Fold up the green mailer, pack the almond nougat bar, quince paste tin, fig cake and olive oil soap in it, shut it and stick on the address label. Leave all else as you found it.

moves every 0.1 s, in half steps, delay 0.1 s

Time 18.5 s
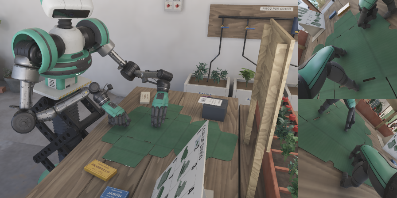C524 R466658520508600495589491456028t516517607i516576607m506544574r490540566l479539560e367634494 L511653532500600499528501596096t515512623i521394624m504393625r487393622l472396602e475620623

R503492500495500489500
R503492500495500489500 Lm501506502
R503492500495500489500t500502499
R503492500493500487500
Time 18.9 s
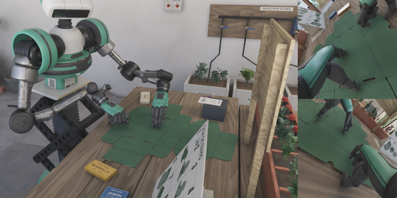C524 R466656520515598491588482457028t516516607i516576607m506544574r490540566l479539560e364633494 L511653532500600499528501596096t515512623i521394624m504394625r487393622l472396602e475620623

R501492499495500489500
R501494499497500491500 Lm501505501
Rt500503498
hold
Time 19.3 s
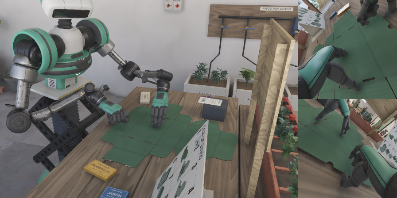C524 R466655520523597488587474458028t516517607i516576607m506544574r490540566l479539560e362632493 L511653532500600498528502596096t515512623i521394624m504394626r487393622l472396602e475620623

hold
hold
R497502503501498504500t500498500 Lm501504501
R491502503503498509500t500498501
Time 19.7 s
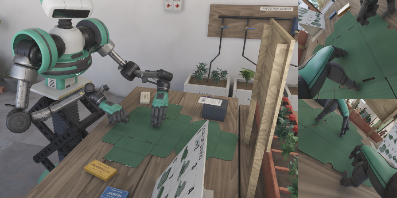C524 R467654520524596488587473457025t516520605i516576607m506544574r490540566l479539560e362632493 L511653532500600498528502596096t515512623i521394624m504395626r487393622l472396602e475620623

R491504503504498510500t500498501
R494504500505498511500
R499506499505500511500e513500496 Lm501503501
R501508499505500511500
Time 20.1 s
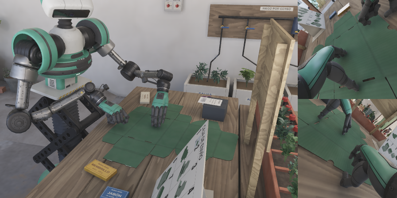C524 R465655521518598490588479458027t516518606i516576607m506544574r490540566l479539560e362633493 L511653532500600498528502596096t515512623i521394624m504395625r487393622l472396602e475620623

R504510499505500511500
R503510497505500511500
R501506499504500507500 Lm500503500
hold
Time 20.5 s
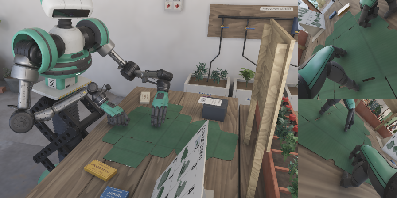C524 R465657521509599495590489457027t516518606i516576607m506544574r490540566l479539560e365633493 L511653532500600498528501596096t515512623i521394624m504394625r487393622l472396602e475620623

hold
Lm500503501
R501498501t500497501i500503501
R501490499t499492508i499509509
R501482499t499489514i499513517 Lm501502502
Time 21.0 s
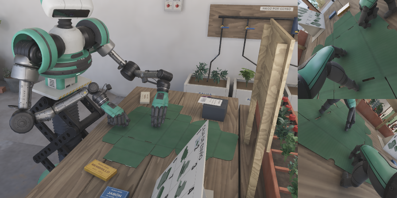C524 R465658521508600495590491457027t516518607i516576607m506544574r490540566l479539560e366633493 L511653532500600499528501596096t515512623i521394624m504394625r487393622l472396602e475620623

R500478500t493484515i499516515
R499480501t499478509i500512507
R504486499499500499500t500477502i500513500
R510488496496500493500t502484498i500509498
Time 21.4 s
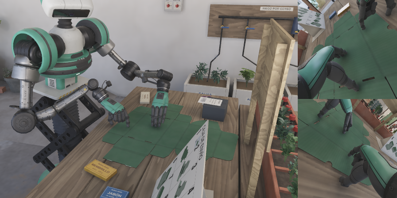C524 R465653521508600495590491457053t512502624i515596625m506544574r490540566l479539560e368633494 L511653532500600499528501596096t515512623i521394624m504394625r487393622l472396602e475619623

R514486495494500491500t502494499
R516486493495500489500t501499500i501501500
R519486490495500489500
R516488490496500490500
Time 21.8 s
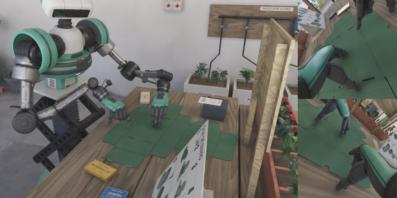C524 R468650519514599492589484458071t515487623i515602625m506544574r490540566l479539560e368633493 L511653532500600498528502596096t515512623i521394624m504394626r487393622l472396602e475620623

R511494495497500494500
hold
Lm500502500
hold
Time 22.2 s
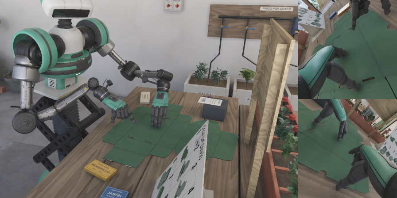C524 R470648518518598490588479458072t515487623i516605624m506544574r490540566l479539560e369633493 L511653532500600498528501596096t515512623i521394624m504394625r487393622l472396602e475620623

hold
R501502499
R504506499501500499500 Lm501501501
R504510499
R504510499
R503510500
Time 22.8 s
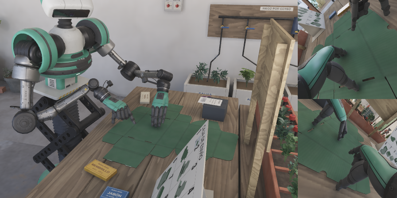C524 R471650518519598491588479458072t515487623i516605624m506544574r490540566l479539560e368633493 L511653532500600499528501596096t515512623i521394624m504394625r487393622l472396602e475620623

R503508500
R503506500
hold
Lm500502502
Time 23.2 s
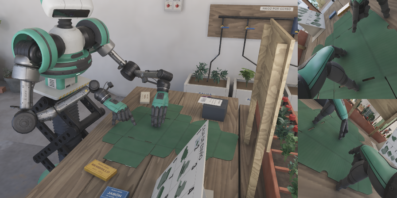C524 R471651518519598491588479458072t515487623i516605624m506544574r490540566l479539560e368633493 L511653532500600499528501596096t515512623i521394624m504394625r487393622l472396602e475620623

R500500500
hold
R504500499t500501501
R507500496
R509500494
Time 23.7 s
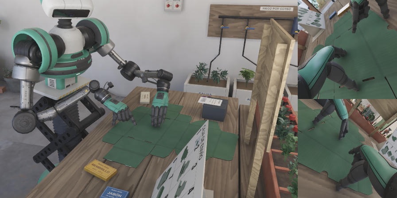C524 R471651518519598491588479458072t515487623i516605624m506544574r490540566l479539560e368633493 L511653532500600498528502596096t515512623i521394624m504394626r487393622l472396602e475620623

R507500496499500499500 Lm501501500
R506498497499500496500
R503496500497500491500
R500494500496500490500
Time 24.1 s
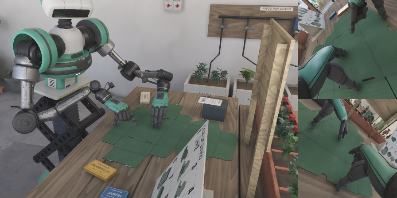C524 R473651517521597490588477458073t515486622i516605624m506544574r490540566l479539560e369633493 L511653532500600498528501596096t515512623i521394624m504394625r487393622l472396602e475620623

R497494500495500489500
R497492500493500487500
R499492501493500487500t500503501 Lm500501501
R497492503495500489500e489494491
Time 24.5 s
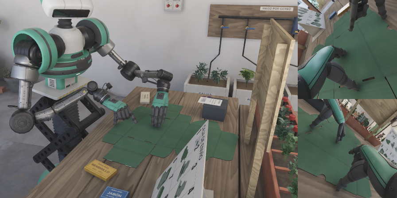C524 R473649517528595486586469459073t515487622i516605624m506544574r490540566l479539560e366633492 L511653532500600499528501596096t515512623i521394624m504394625r487393622l472396602e475620623

R496492501495500489500
R497492500495500486500t500502500
R497494503495500486500t500499500
R497496503495500489500
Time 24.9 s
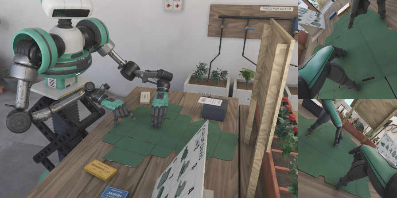C524 R472647518538591482582458461070t515489623i516605624m506544574r490540566l479539560e363631491 L511653532500600499528501596096t515512623i521394624m504394625r487393622l472396602e475619623

R496496504495500489500
R496494501495500489500
R496492501495500489500
R496492501495500489500
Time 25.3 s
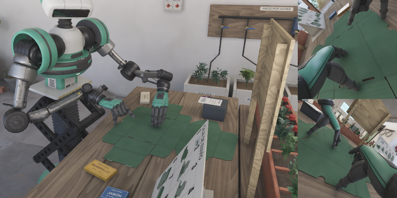C524 R472646518545587478578450463071t515488623i516605624m506544574r490540566l479539560e360631490 L511653532500600499528501596096t515512623i521394624m504394625r487393622l472396602e475619623

R496494501495500489500
R496494501495500489500
R496496501496500490500
R499498501497500494500
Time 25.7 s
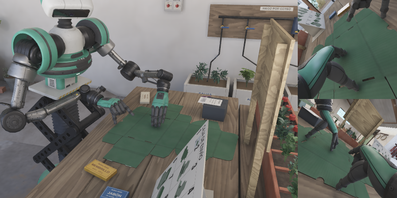C524 R471644519551582475574443465071t515488623i516605624m506544574r490540566l479539560e358630490 L511653532500600499528501596096t515512623i521394624m504394625r487393622l472396602e475619623

hold
hold
hold
R503496506501500504500t500508501i500495501 Lm501501500
R503496514504500510500t500514501i500489501 L499510501
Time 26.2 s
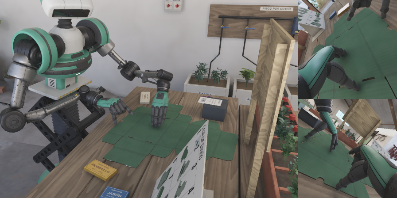C524 R471644519553581474573441465071t515488623i516605624m506544574r490540566l479539560e357630490 L511653532500600499529501596096t515512623i521394624m504394625r487393622l472396602e475619623

R504500524507500516500t500514501i500488501
R504508527510500519500i499491499 L499510501
R505514528511500520500i500490490
R507516527511500520500t500500497i500489484 L497510500m501501501
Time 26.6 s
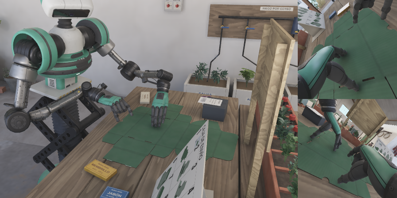C524 R471644523545586478578450463048t515504626i515591626m506544574r490540566l479539560e361632495 L511654532500600499528501596096t515512623i521394624m504393625r487393622l472396602e475619623

R507514527508500520500t500505493i501490484 L497512500
R505514528508500520500t501511485i500498492e532514527 Lm500501502
R505514528511500520500t500510484i500498497 L499512501
R507514527511500520500t500507493
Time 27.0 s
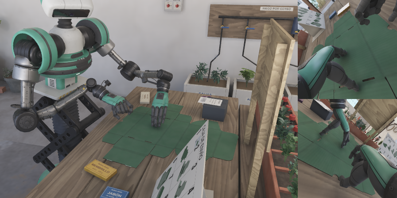C524 R472648529532593484584464460035t516511618i516578608m506544574r490540566l479539560e366636501 L511654532500600498528502596096t515513623i521394624m504394625r487393622l472396602e475620623

R507514527508500520500t499506503i501490497m500500498r500501498l500500498 L499514501
R507514527508500520500t500502498i500499500m500500501r500501500l501500500 Lm501500501
R505514526511500520500t500504496i500497499m500500499r500500499l500500499
R504512524510500519500t500496497i499504501m500500501r500500501l500500501
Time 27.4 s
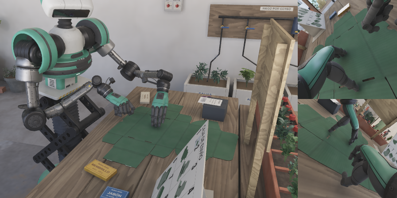C524 R472651535519598490588479458024t516519611i517572606m506544573r490541565l479539559e373638508 L511653532500600498528502596096t515513623i521394624m504394625r487393622l472396602e474620623

R504508516505500511500t500496500i500501500
Rt500498499i499503501 Lt500499500m500499501
hold
hold
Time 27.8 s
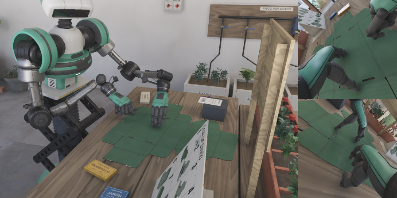C524 R472653539510599495590489457028t516516608i516575607m506544574r490541566l479539559e376638512 L511653532500600498528502596096t515512623i521394624m504394626r487393622l472396602e474620623

hold
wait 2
R501500496 Lm500499500
hold
hold
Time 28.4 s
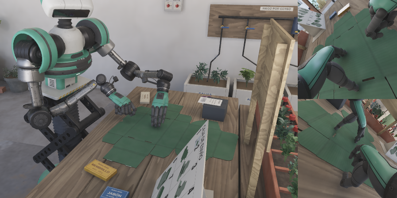C524 R472653539510599495590488457028t516517607i516576608m506544574r490541566l479539559e376638512 L511654532500600498528502596096t515512623i521394624m504394625r487393622l472396602e474620623

Lt501498500
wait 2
Ri504494503 Lt500497501
Lt500497501
Ri504489496 Lt500496501
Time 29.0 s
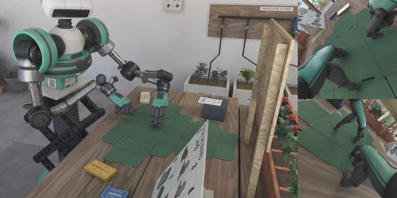C524 R472653539510599495590488457027t516517607i517575609m506544574r490541566l478539559e376638512 L511654532500600498528502596096t516511623i521394624m504394625r487393622l472396602e474620623

Ri503489496 Lt500497500m500499501
Ri502489495
Ri501490494 Lt501497501
Ri500491494
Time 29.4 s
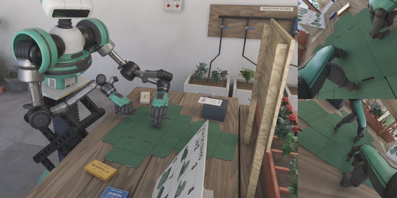C524 R472653539510599495590488457019t516517607i522560605m506544574r490541566l479539559e376638512 L511654532500600498528502596096t515509623i521394624m504393625r487393622l472396602e475620623

Ri499491493
Ri499492495
Ri499493495
Ri499493496 Lm500500501
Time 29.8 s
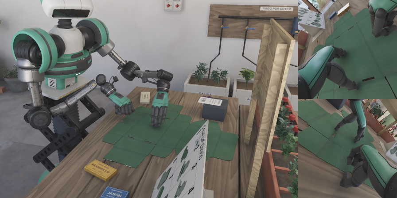C524 R472653539510599495590488457014t516517607i521550597m506544574r490541566l478539559e376638512 L511653532500600498529502596096t516509623i521394624m504393625r487393622l472396602e475620623

Ri499493496 Lt500498500
Ri499493496
Ri499494495
Ri499494494
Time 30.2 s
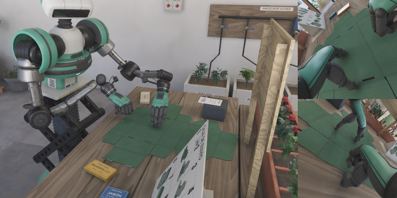C524 R472653539510599495590488457009t516517607i520539591m506544574r490541566l478539559e376638512 L511653532500600498529502596096t516509623i521394624m504394625r487393622l472396602e475620623

R501502499i500494494
R504506499i500495495e506498489
R504512499e509498480
R506514497e509498478
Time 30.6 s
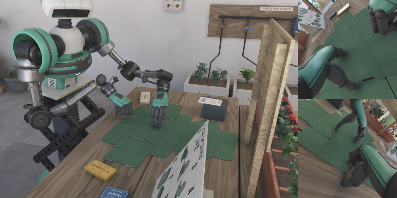C524 R473654539510599495590488457006t516517607i520532584m506544574r490541566l478539559e376638511 L511653532500600498528502596096t515509623i521394624m504394625r487393622l472396602e475620623

R504516499i500499499e506498480
R506516497
R504514496
R503510497
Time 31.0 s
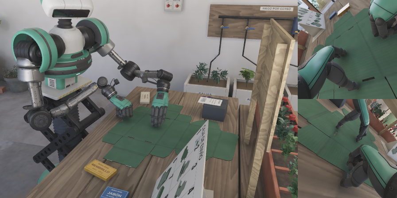C524 R474657538510599495590488457005t516517607i519531583m506544574r490541566l479539559e378638507 L511653532500600498529502596096t516509623i521394624m504394625r487393622l472396602e475620623

R501504499
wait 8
Lm501499502
hold
Lm501499501
Lt500502501
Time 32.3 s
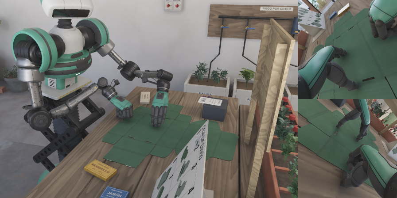C524 R474657538510599495590489457005t515518606i519531583m506544574r490541566l478539559e378638507 L511653532500600498528502596096t516508623i521394624m504394626r487393622l472396602e475620623

Lt500503500
hold
Lt500504499
Lt500504499m500498500
Lt500503499
Lt500501499
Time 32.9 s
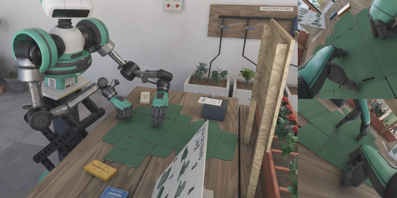C524 R474657538510599495590489457005t516518606i519531583m506544574r490541566l479539559e378638507 L511653532500600498528502596096t515512623i521394624m504394626r487393622l472396602e474620623

R504502496 Lt500500499
R509502494
R513502493 Lt500499501
R514502495 Lt501500501
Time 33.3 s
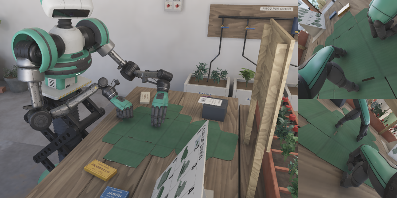C524 R474657538510599495590489457005t516517607i519531583m506544574r490541566l479539559e378638507 L511653532500600498528502596096t515513622i521394624m504394625r487393622l472396602e474620623

R511502495 Lt502499501
Lt500499500
R507498496497500494500 L500514500m501501500
R506488494495500489500 Lm501502500
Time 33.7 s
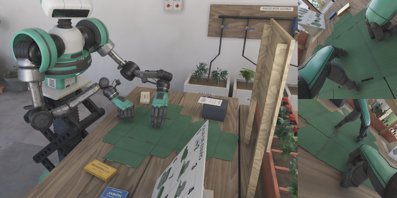C524 R476657538510599495590489457006t516516607i519531583m506544574r490541566l478539559e379638507 L510654532500600498528502596096t516513623i521394624m504391625r487393622l472396602e474620623

R504478496490500481500 Lm501503501
R506468497489500477500t500502499 Lm501504502
R507464496488500473500 Lm501505502
R509462494488500473500 Lt501498501
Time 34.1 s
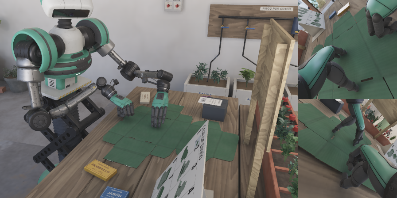C524 R476654537519598490588479458007t516515608i519531583m506544574r490541566l479539559e377637506 L511654532500600498528501596096t515513622i521394624m504390624r487393622l472396602e475620623

R506472497492500480500 Lm501506502
R501486499496500490500 Lm501507502
Lt501497500
Lm501508502
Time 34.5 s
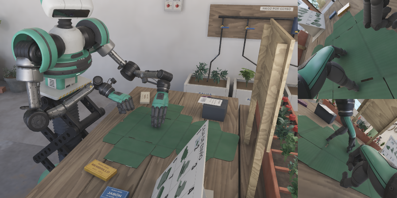C524 R478647536534592483583462460005t516517607i519531583m506544574r490541566l479539559e375637504 L511654532500600498528502596096t515513623i521394624m504391624r487393622l472396602e475620623

hold
Lt501497501m501509502
Lt501496501
Lt501495501m501510502
Lt501496501
Lm500511503
hold
Lm501511503
